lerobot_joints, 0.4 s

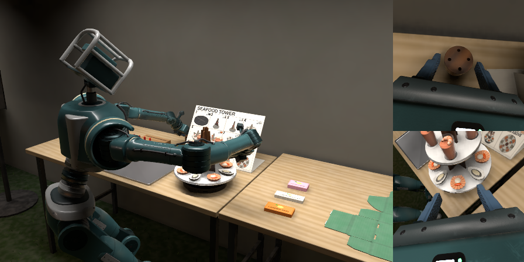R joints 95 55 -99 82 -38 67 104, 521 -200 960, 0 76 -65, 100 0 0, 75. L joints 67 50 -79 50 58 -35 36, 675 532 798, 66 25 -71, 36 -93 0, 73. Torso joints 327. Base. Camera -198 -1381 1543, 41 85 -32, 90 -44 0
{"right_j1.pos": 95.1, "right_j2.pos": 55.1, "right_j3.pos": -99.2, "right_j4.pos": 81.6, "right_j5.pos": -38.4, "right_j6.pos": 67.4, "right_j7.pos": 104.3, "right_grip.pos": 68, "left_j1.pos": 67.0, "left_j2.pos": 50.4, "left_j3.pos": -79.1, "left_j4.pos": 50.2, "left_j5.pos": 57.8, "left_j6.pos": -34.7, "left_j7.pos": 36.0, "left_grip.pos": 66, "t1.pos": 327.0, "forward.pos": 0.0, "left.pos": 0.0, "turn_left.pos": 0.0}

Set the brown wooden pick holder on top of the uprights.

{"right_j1.pos": 95.1, "right_j2.pos": 55.1, "right_j3.pos": -99.2, "right_j4.pos": 81.5, "right_j5.pos": -38.4, "right_j6.pos": 67.4, "right_j7.pos": 104.2, "right_grip.pos": 68, "left_j1.pos": 66.1, "left_j2.pos": 45.1, "left_j3.pos": -78.3, "left_j4.pos": 40.4, "left_j5.pos": 61.9, "left_j6.pos": -31.4, "left_j7.pos": 29.5, "left_grip.pos": 66, "t1.pos": 327.0, "forward.pos": 0.1, "left.pos": 0.0, "turn_left.pos": 0.0}
